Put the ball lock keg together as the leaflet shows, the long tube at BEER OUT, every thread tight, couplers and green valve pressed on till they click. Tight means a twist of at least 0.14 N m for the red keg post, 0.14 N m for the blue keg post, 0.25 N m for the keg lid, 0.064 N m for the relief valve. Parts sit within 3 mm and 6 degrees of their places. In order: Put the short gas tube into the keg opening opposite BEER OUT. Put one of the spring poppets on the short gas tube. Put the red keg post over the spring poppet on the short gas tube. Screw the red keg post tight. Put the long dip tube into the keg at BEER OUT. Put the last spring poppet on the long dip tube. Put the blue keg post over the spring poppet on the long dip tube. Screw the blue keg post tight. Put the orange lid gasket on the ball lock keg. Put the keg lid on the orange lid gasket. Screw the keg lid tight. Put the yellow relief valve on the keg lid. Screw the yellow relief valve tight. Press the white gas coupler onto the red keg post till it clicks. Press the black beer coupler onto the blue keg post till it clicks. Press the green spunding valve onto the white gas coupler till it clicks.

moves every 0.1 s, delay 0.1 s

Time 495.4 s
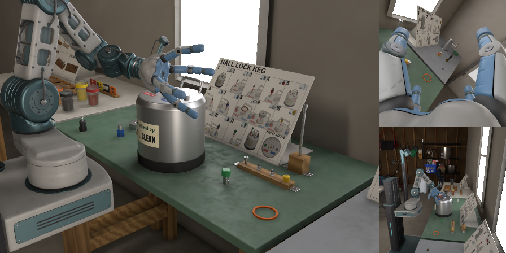C519 R503563515591513460459511410161t500407658i593500658m500593658r407500658e406509524

hold
R500497500
R500491500e500491500
R500484500e501483501
R500477500e499478499
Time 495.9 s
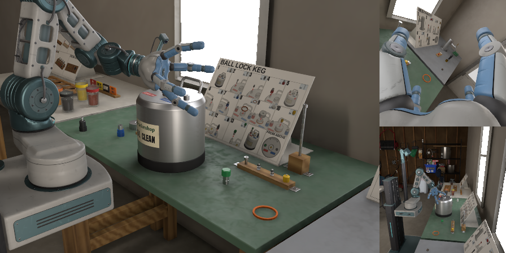C519 R502560515591513460459511410161t500407658i593500658m500593658r407500658e406508524

R500474500e497478496
R500476499e498479497
R501479500e499480499
R501480500e500480501
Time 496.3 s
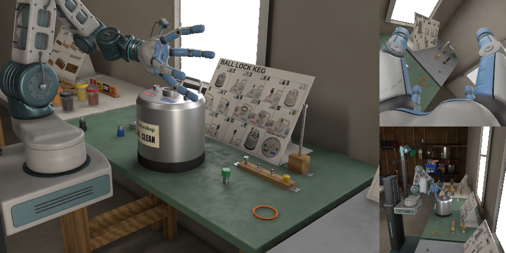C519 R503550515591513460458511410161t500407658i593500658m500593658r407500658e405499523

R500479500e501479501
R500480499e501479501
R500486500e504481505
R499493500e504488505
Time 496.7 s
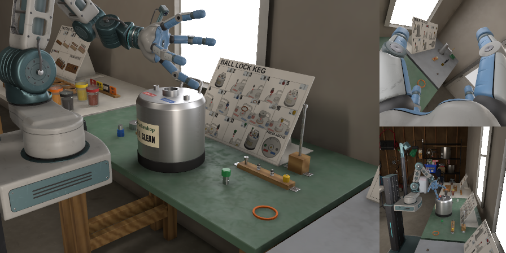C519 R503541515591513460459511410161t500407658i593500658m500593658r407500658e405490523

hold
hold
hold
hold
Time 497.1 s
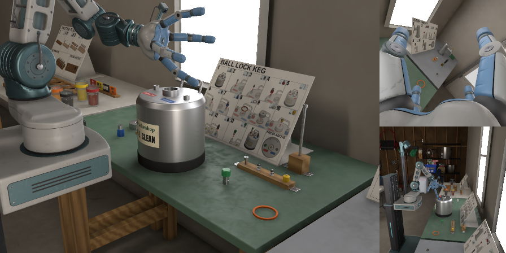C519 R502541515591513460459511410161t500407658i593500658m500593658r407500658e406487524

R507508503500500501500t500504500i496500500m500496500r504500500
R514516506499499503500t500512500i488500500m500488500r512500500e513506511
R520523508499498507500e512507507
R521527509501497511500t500511500i489500500m500489500r511500500e511505502
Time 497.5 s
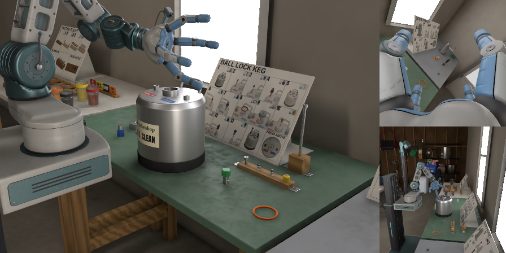C519 R506545517591515460459509409153t500415658i586500658m500586658r414500658e409488527

R523528510502496515500t500511499i490500499m500490499r510500499
R524529511503495519500t500511500i489500500m500489500r511500500
R523528511505494521500t500511500i489500500m500489500r511500500
R522528511506492523500t500512500i488500500m500489500r512500500
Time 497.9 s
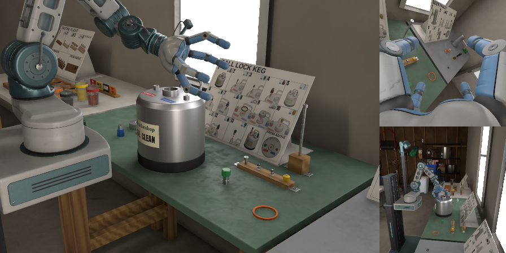C519 R516558521586537466462502407126t500428657i573500658m500573658r427500658e415489527

R522528511508491524500t500512500i489500500m500489500r511500500
R523528512509491524500t500512500i489500500m500489500r511500500
R522528512510490524500t500512500i489500500m500489500r511500500
R522529512510490523500t500512500i488500500m500489500r511500500
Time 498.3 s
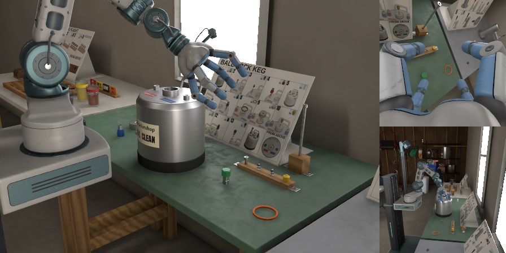C519 R525571527572567480473500404099t500443658i561500658m500561658r439500658e421487524

R521529511511490521500t500512500i488500500m500488500r512500500
R520530512511490519500t500512500i488500500m500488500r512500500
R519531511510491517500t500512500i488500500m500488500r512500500
R518532511508492516500t500513500i487500500m500487500r513500500
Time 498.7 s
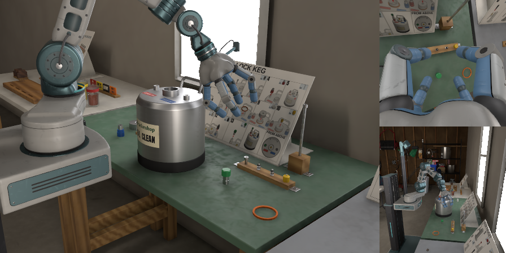C519 R533584532550587499485508401071t500458658i547500658m500548658r453500658e438489523

R517533511505493518500t500513500i487500500m500487500r513500500
R516534512501494520500t500512500i487500500m500487500r513500500
R515536511498494522500t500506500i487500500m500487500r513500500
R513536510495495522500t500503498i495500498m500495498r505500498
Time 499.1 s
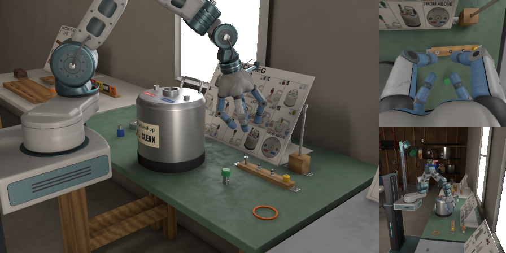C519 R539599537524597506492508401041t500473658i532500658m500533658r467500658e461496523

R509533507495496518500t500512495i483500493m500483493r517500493
R505529505497497512500t500503499i495500498m500495498r505500498
R502519502499498506500t500508497i486500495m500486495r514500495
R501510501t500511495i481500491m500481491r519500491
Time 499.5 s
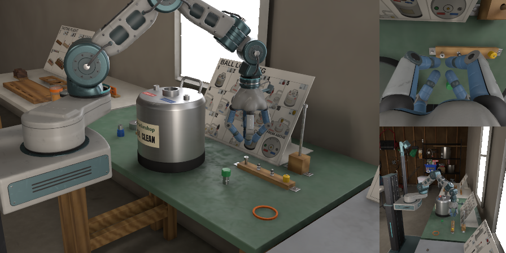C519 R542613540500600500497500400022t500480655i520500654m500521654r479500654e481508527

Rt500498501i502500501m500502501r498500501
R500501500t500491504i511500505m500510505r490500505
Rm500513507r487500507
Ri508500504
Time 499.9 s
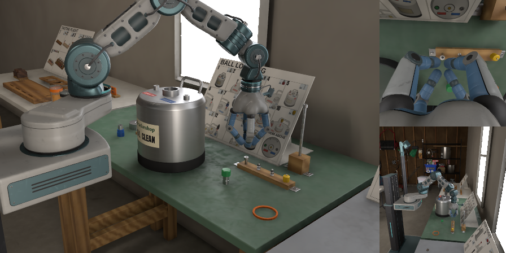C519 R542614540500600500497500400022t500478656i520500655m500520655r481500655e484509527

R499501500
R499507500
R500515501t500504500i496500500m500495500r505500500
R500522501
